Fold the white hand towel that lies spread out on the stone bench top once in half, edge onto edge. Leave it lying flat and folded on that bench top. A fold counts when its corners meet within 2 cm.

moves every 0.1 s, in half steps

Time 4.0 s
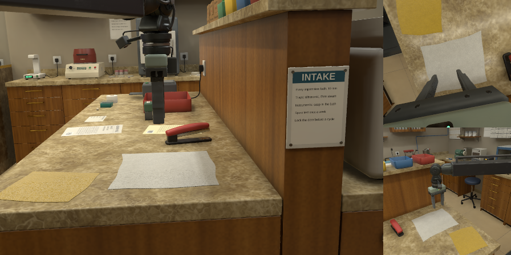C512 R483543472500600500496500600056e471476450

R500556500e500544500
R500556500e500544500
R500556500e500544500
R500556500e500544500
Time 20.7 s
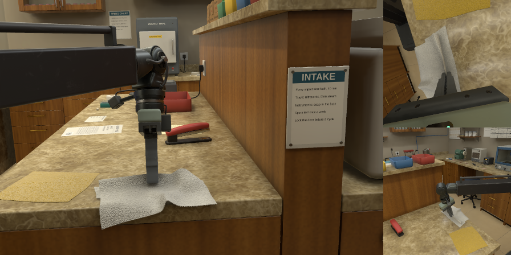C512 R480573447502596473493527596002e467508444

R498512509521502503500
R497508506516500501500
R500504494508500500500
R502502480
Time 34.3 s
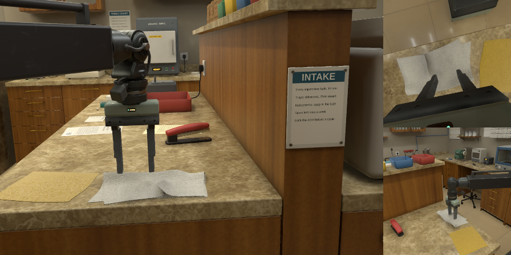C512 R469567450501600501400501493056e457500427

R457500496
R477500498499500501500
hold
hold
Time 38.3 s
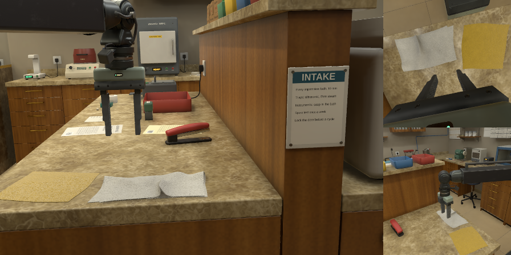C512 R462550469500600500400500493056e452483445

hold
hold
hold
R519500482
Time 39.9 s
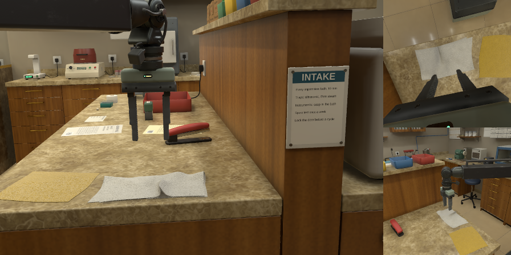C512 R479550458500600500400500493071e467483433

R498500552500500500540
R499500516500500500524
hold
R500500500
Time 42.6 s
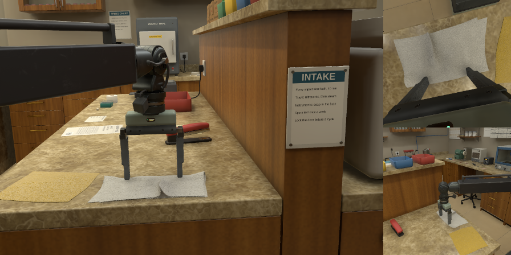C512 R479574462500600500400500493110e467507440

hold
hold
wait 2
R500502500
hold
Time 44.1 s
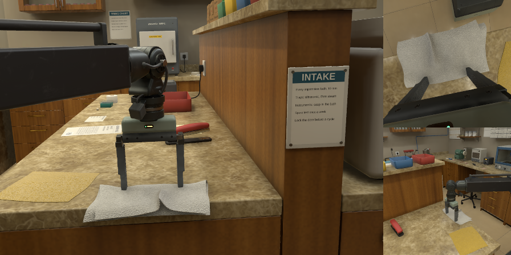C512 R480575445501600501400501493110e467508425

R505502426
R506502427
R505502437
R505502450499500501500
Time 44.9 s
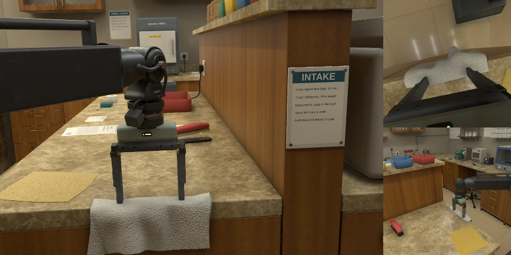C512 R481575429501600501400501493110e467508408

hold
hold
hold
hold
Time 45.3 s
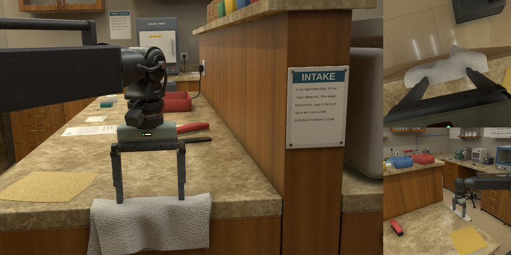C512 R481575429501600500400501493110e467508408

R499502513
R499502528
R497502548
R497502562
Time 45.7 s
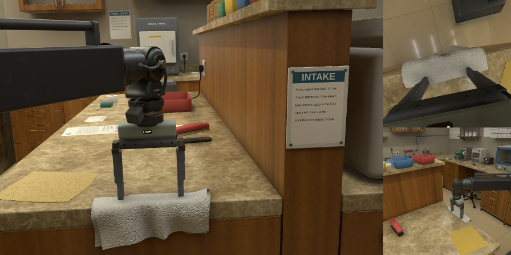C512 R480575436501600499400501493110e467508413

R496502572
R495502574
R495502574
R495502574
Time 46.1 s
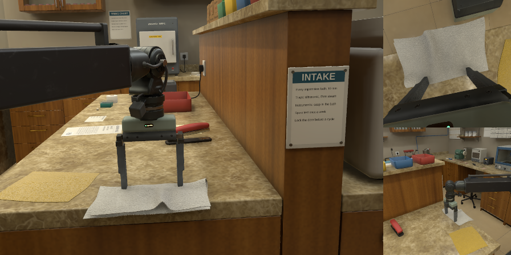C512 R480575451501600499400501493110e467508428

R494502573
R495502568
R496502558
R497502545
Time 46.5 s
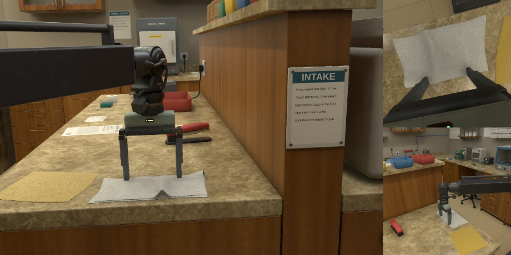C512 R479575463501600499400501493110e466508441

R497502527
hold
hold
hold
R500498503
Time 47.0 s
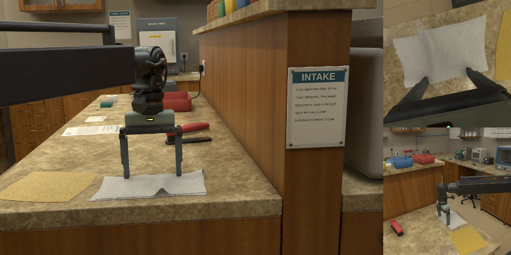C512 R478575465501600500400501493110e466508443

R500486503e501484499
R500470503e501470499
R500454500e501460499
R500444500e500456497
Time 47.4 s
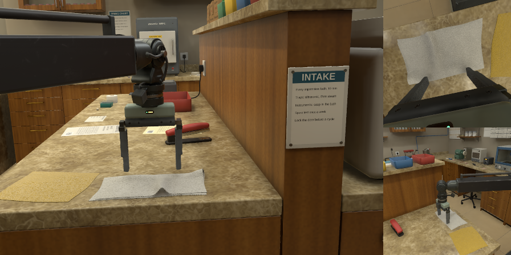C512 R478569466500600500400500493110e467502443

R500442500e499456499
R500442500e499456499
R500442500e499456499
R500442500e499456499
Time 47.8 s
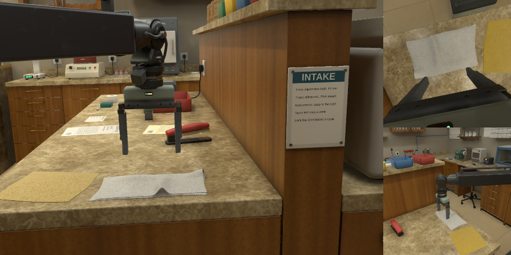C512 R478559466500600500400500493110e467492443

R500444500e499456499
R500452500e499456499
R500468500e499468499
hold
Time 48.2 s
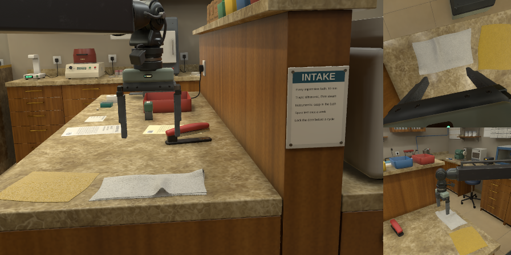C512 R478550466500600500400500493110e467483443

hold
hold
hold
R502500459
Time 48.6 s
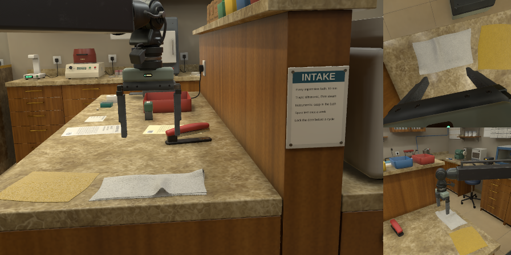C512 R478550466500600500400500493110e467483443

R506500425
R504498442
hold
R500500500
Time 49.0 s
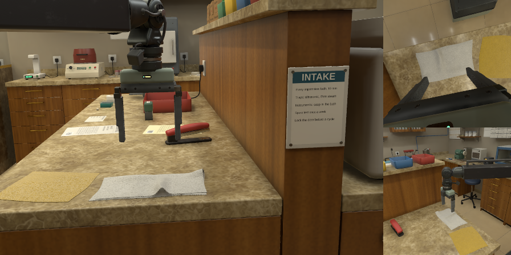C512 R479550455500600501400500493110e467483433

hold
hold
hold
hold
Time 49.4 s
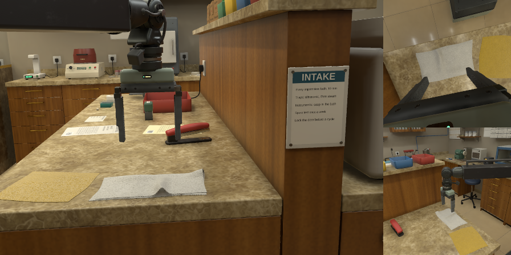C512 R479550455500600500400500493110e467483433

R500500500
hold
hold
hold
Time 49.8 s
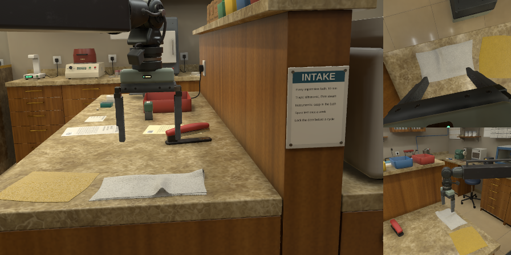C512 R479550455500600500400500493110e467483433

hold
hold
hold
hold
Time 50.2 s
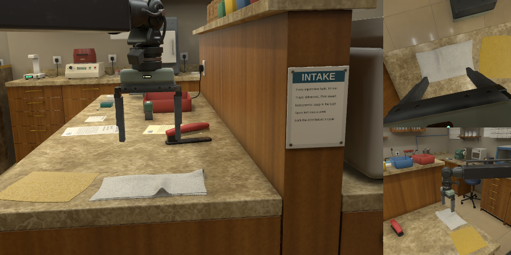C512 R479550455500600500400500493110e467483433

done
